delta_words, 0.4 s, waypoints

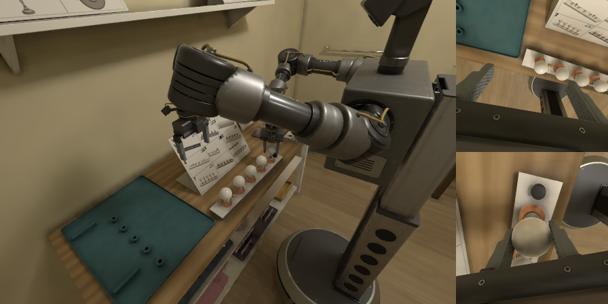R 178 631 860, 0 100 0, 96 0 -26, 51. L -143 399 586, 0 100 0, 58 0 82, 110. Base. Camera 722, -4 59 81, 100 7 0

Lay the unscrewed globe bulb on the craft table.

R up 38 away 2 tipaway 0 close 4 L right 0 B500500500
